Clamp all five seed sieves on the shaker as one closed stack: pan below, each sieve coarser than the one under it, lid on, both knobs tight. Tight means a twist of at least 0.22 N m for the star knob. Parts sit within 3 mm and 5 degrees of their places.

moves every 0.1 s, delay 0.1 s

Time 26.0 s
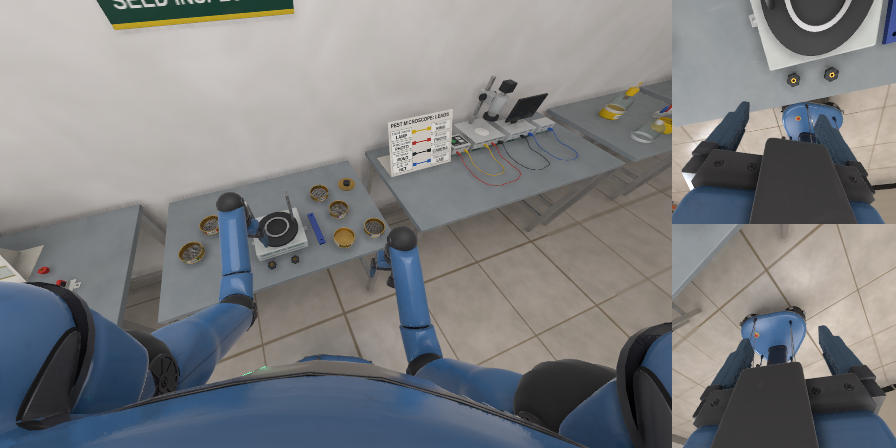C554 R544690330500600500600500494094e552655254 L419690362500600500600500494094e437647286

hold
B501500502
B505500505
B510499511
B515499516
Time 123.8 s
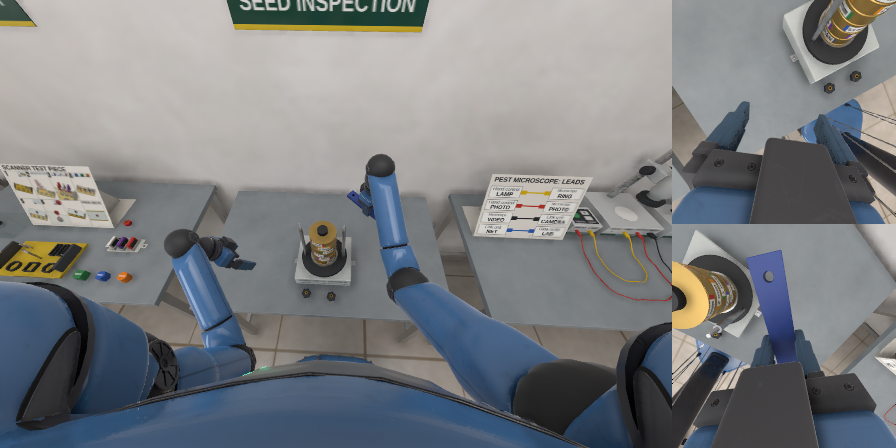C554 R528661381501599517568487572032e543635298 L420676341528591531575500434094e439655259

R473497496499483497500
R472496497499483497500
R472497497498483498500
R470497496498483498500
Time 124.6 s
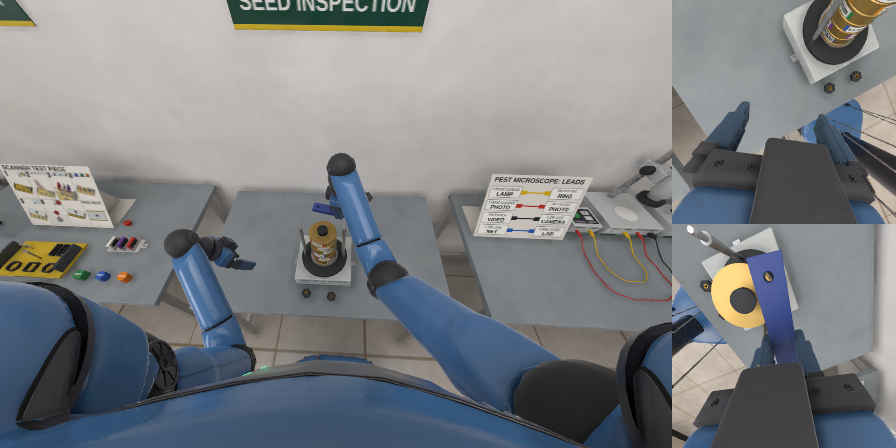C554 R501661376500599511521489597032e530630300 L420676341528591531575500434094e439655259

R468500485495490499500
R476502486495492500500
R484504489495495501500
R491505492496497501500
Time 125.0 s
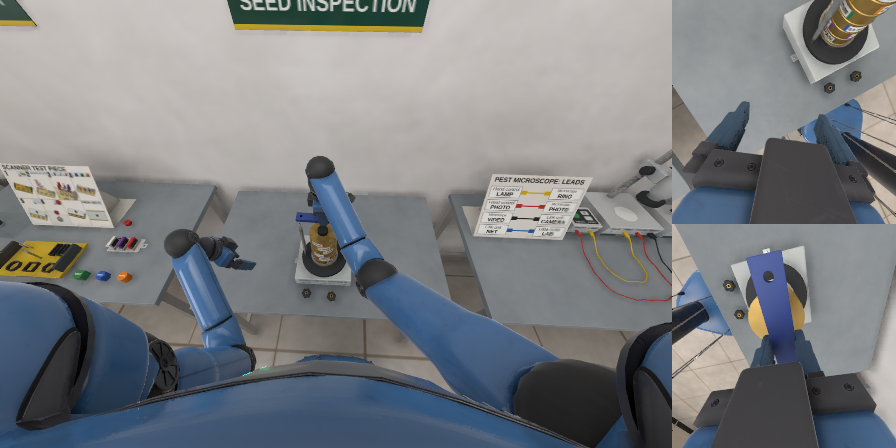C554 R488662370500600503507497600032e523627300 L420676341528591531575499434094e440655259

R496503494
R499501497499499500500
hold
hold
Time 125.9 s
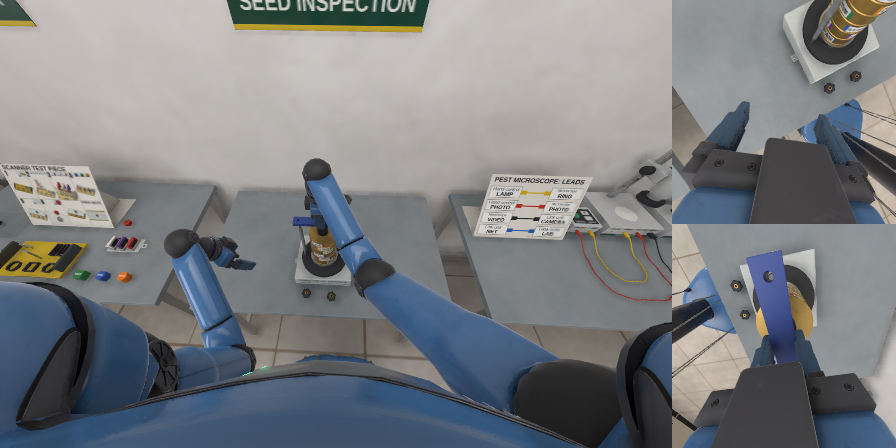C554 R486664368500600500505500600032e522627300 L420676341528591531575499434094e440655259

R501501500
hold
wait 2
R500499500
R500500500
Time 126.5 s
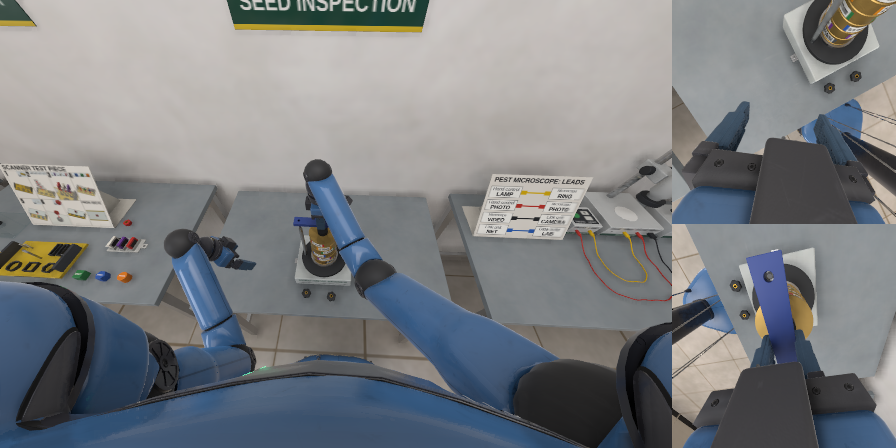C554 R487665368500600500506500600032e523627300 L420676341528591531575499434094e440655259

R500501500
R501502500
R501503499
R500503499
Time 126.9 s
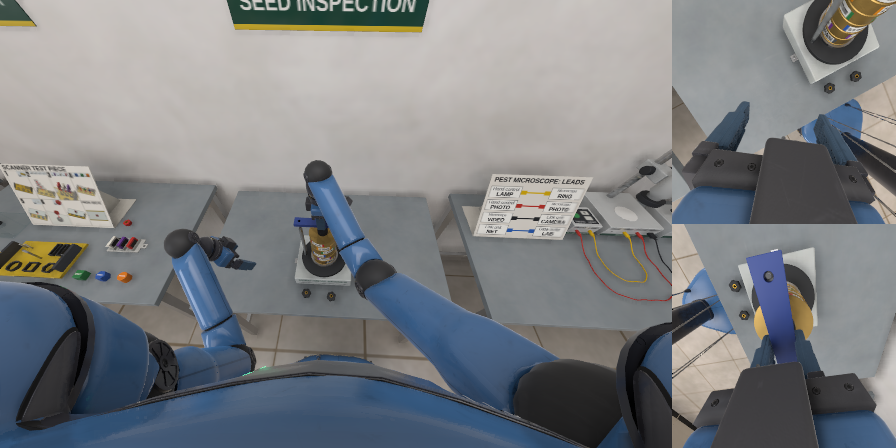C554 R487666368500600500506500600032e523627300 L420676341528591531575499434094e440655259

R500502500
R500501500
hold
hold
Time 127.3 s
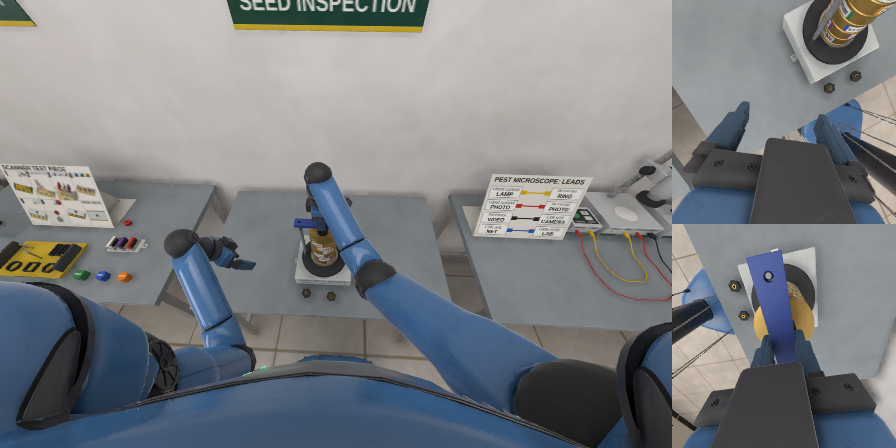C554 R487667368500600500506500600032e523627300 L420676341528591531575500434094e440655259

hold
R500500500
R500502500
R501505500
R501507500
R500507500
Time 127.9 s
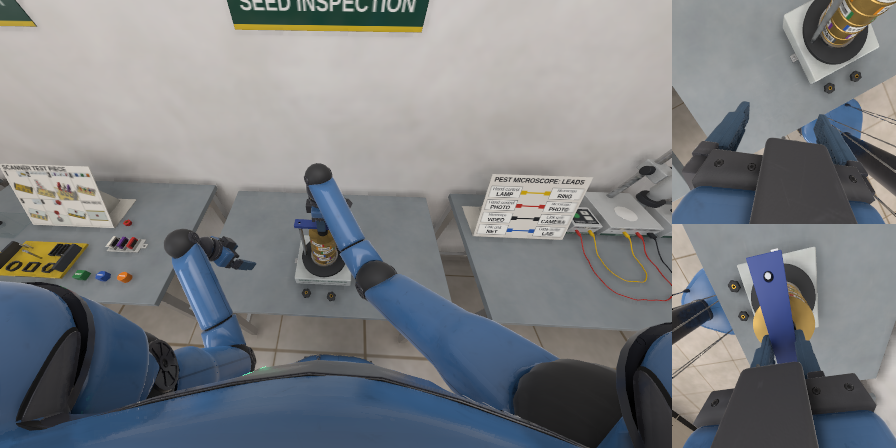C554 R487668368500600500506500600032e523628299 L420676341528591531575500434094e440655259

R500507500
R500506500
R501504500
R500503500
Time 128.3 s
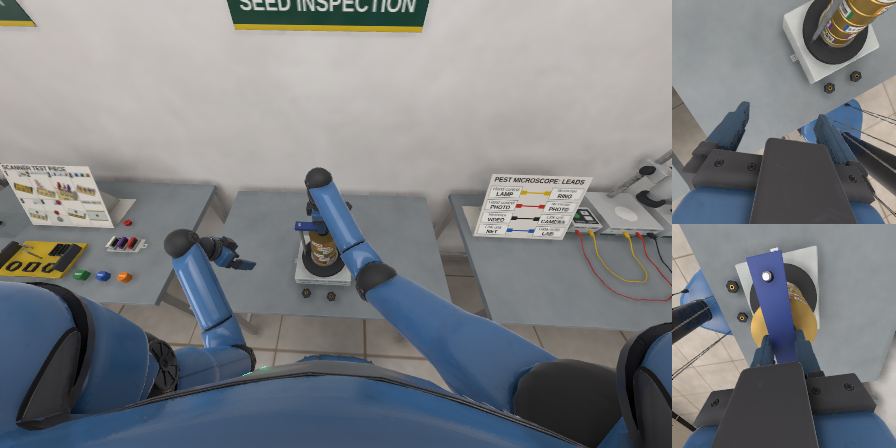C554 R487672368500600500506500600032e523628299 L420676341528591531575500434094e439655259

hold
R500500500
hold
hold
R501499500500500500520
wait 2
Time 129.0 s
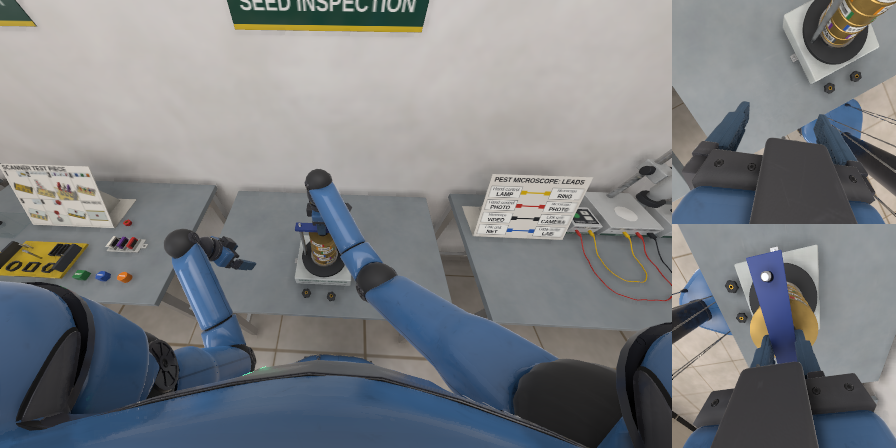C554 R487673368500600500506500600032e523628299 L420676341528591531575499434094e440655259

hold
hold
hold
R500500499
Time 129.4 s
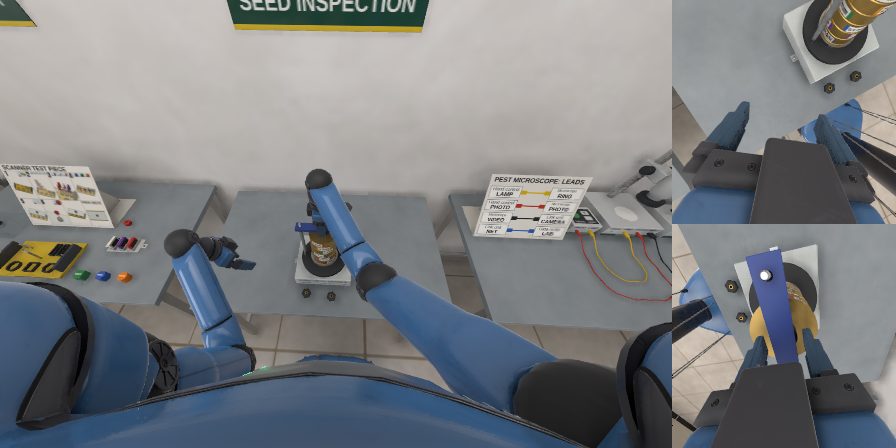C554 R487673368500600500506500600052e523628299 L420676341528591531575500434094e439655259

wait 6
R500500499
hold
hold
hold
R500496500
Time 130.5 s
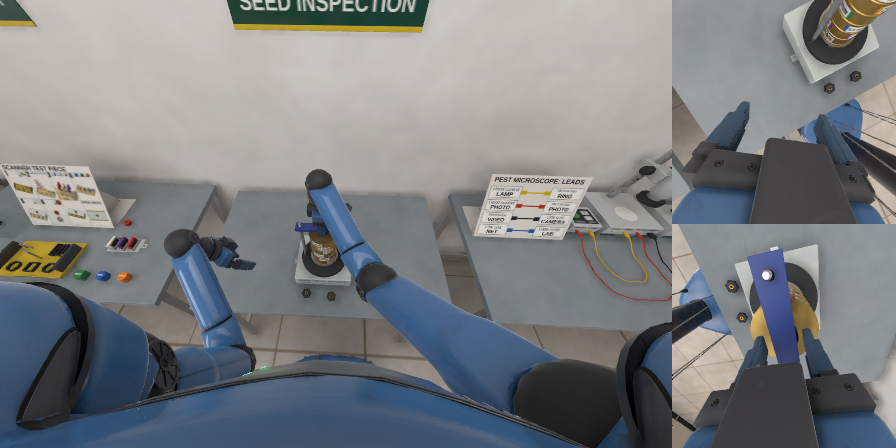C554 R487673368500600500506500600052e523629298 L420676341528591531575500434094e440655259

R500490500
R499483498501501500500
R496480492502502500500
R490485478504505500500
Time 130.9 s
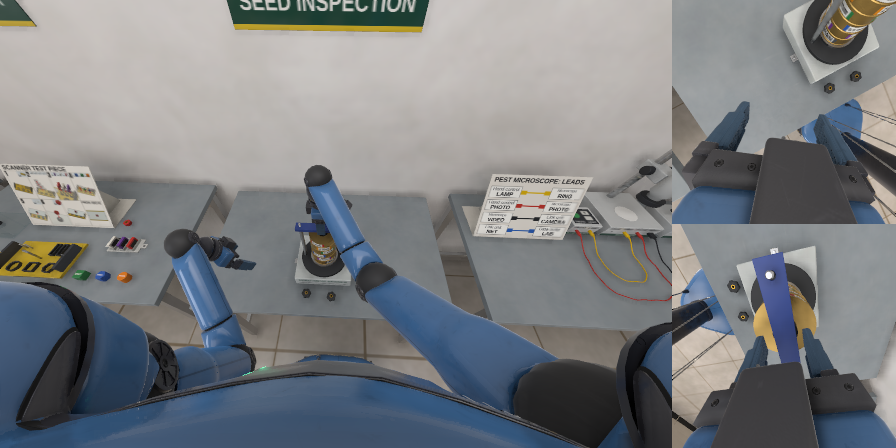C554 R486668367500600501507499600052e523628298 L420676341528591531575499434094e439655259

R484494464507508500500
R482502458508510500500
R482508459506511500500
R482518465503513501500
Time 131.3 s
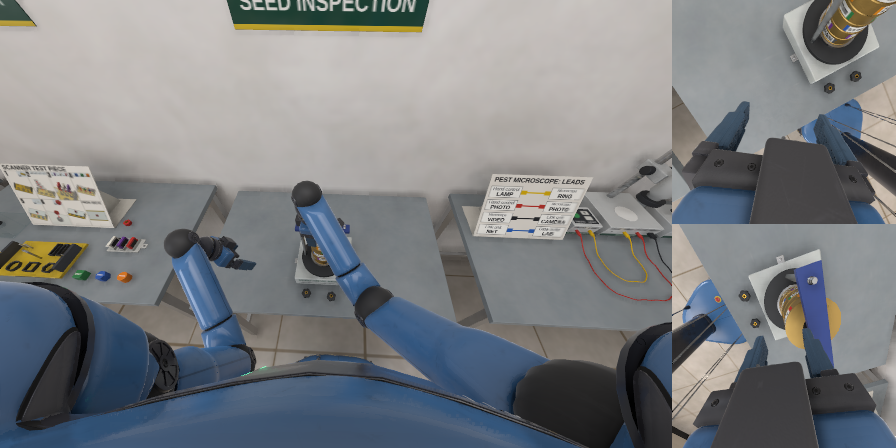C554 R479666350501599512521488597052e522639284 L420676341528591531575499434094e440655259

R482528471499514502500
R483533474497514502500
R485535476497514502500
R489536479497515501500
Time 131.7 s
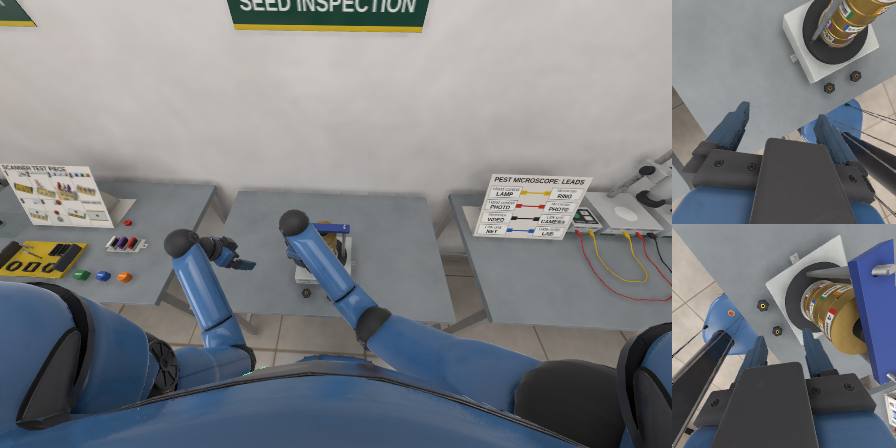C554 R472678339501599510540490591052e522642277 L420676341528591531575499434094e439655259

R493538483497515501500
R495540488497516502500
R497541491496516502500
R497541493496516501500
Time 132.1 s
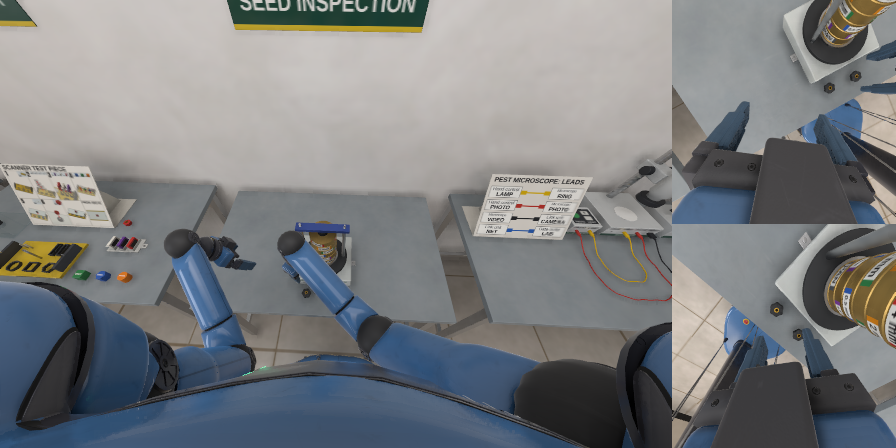C554 R469696333501600505561495579052e523645273 L420676341528591531575500434094e440655259

R497541495497515501500
R498542495498513501500
R499543496499511501500
R500539498499508501500
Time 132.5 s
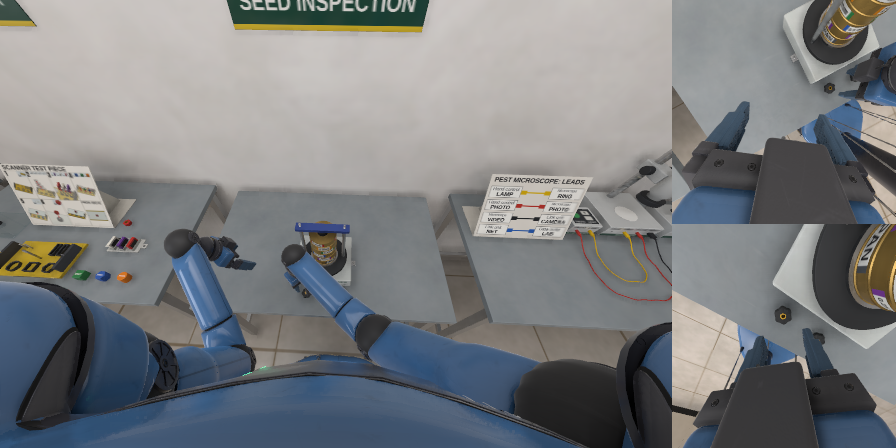C554 R468715330501600500577499564052e523644273 L420676341528591531575500434094e440655259

R500532500500505501500
R500525501500504501500
R500520500500503500500
R499513500501502500500
